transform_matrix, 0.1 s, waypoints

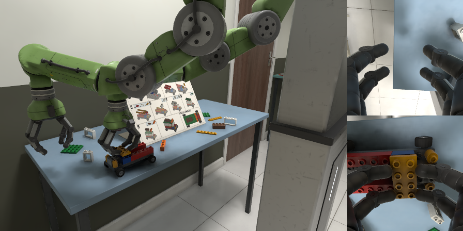R 372 247 64, 0 0 -100, 4 100 0, 26, tips 19 -22 130, 18 20 130, -18 21 130, -18 -20 130. L 468 425 113, 0 0 -100, 5 -100 0, 45, tips 19 31 147, 18 -30 147, -18 -31 147, -18 30 147. Base. Camera -237 587 413, 69 -66 -31, -69 -72 0
right matrix: -0.999 0.039 0.000 0.372 0.039 0.999 -0.004 0.247 0.000 -0.004 -1.000 0.064; gripper: 0.026; thumb: 0.019 -0.022 0.130; index: 0.018 0.020 0.130; middle: -0.018 0.021 0.130; ring: -0.018 -0.020 0.130
left matrix: 0.999 0.047 -0.001 0.468 0.047 -0.999 0.001 0.425 -0.001 -0.001 -1.000 0.113; gripper: 0.045; thumb: 0.019 0.031 0.147; index: 0.018 -0.030 0.147; middle: -0.018 -0.031 0.147; ring: -0.018 0.030 0.147
base: 0.000 0.000 0.000

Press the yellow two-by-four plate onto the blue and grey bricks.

right matrix: -1.000 0.031 0.002 0.374 0.031 1.000 0.000 0.244 -0.002 0.000 -1.000 0.059; gripper: 0.023; index: 0.018 0.018 0.129; middle: -0.018 0.017 0.129; ring: -0.018 -0.017 0.129
left matrix: 0.999 0.041 0.002 0.468 0.041 -0.999 -0.002 0.424 0.001 0.002 -1.000 0.112; gripper: 0.046; index: 0.018 -0.031 0.147
